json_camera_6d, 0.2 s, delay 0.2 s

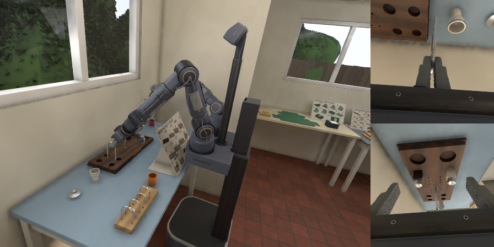R -310 -73 1533, -27 94 -21, 95 21 -24, 107. L -377 110 994, -67 60 44, -31 32 -90, 5. Base. Camera 721, 11 -92 -37
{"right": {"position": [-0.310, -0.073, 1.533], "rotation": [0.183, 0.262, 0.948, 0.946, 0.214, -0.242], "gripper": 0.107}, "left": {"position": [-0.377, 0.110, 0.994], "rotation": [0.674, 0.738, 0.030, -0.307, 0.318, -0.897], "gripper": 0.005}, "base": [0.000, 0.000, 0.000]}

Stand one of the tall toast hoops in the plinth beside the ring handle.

{"right": {"position": [-0.309, -0.073, 1.533], "rotation": [0.182, 0.263, 0.947, 0.947, 0.214, -0.242], "gripper": 0.107}, "left": {"position": [-0.375, 0.095, 1.083], "rotation": [0.673, 0.739, 0.032, -0.307, 0.319, -0.897], "gripper": 0.000}, "base": [0.000, 0.000, 0.000]}
